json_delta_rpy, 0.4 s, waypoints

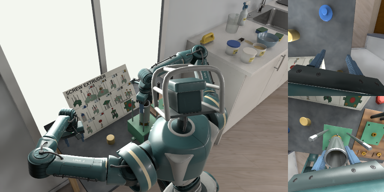R 350 -97 204, 0 0 -100, 38 -92 0, 57. L 473 272 85, 1 0 -100, 26 97 0, 66. Base. Camera -301 483 1090, 55 -49 -68, -65 -76 2

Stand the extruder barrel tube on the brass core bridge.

{"right": {"position": {"x": -0.1, "y": -0.6, "z": -6.6}, "rotation": {"roll": 0.0, "pitch": 0.0, "yaw": -0.1}, "grip": 0.43}, "left": {"position": {"x": -0.1, "y": 0.0, "z": 0.1}}, "base": {"forward": 0.0, "left": -0.1, "turn_left": 0.0}}
